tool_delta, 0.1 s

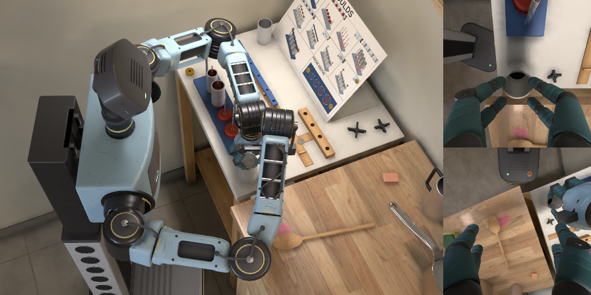R 129 1299 736, 0 100 0, -2 0 100, 112, tips 19 -66 131, 19 66 131, -19 66 131, -19 -66 131. L 84 1442 862, 0 100 0, 93 0 37, 33, tips 18 24 131, 19 -25 131, -19 -24 131, -19 25 131. Base. Camera 1550, 0 85 53, 100 0 0

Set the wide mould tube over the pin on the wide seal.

R500500500500500500500 L502501509500500500525t500512500i500488500m500488500r500512500 B500500500
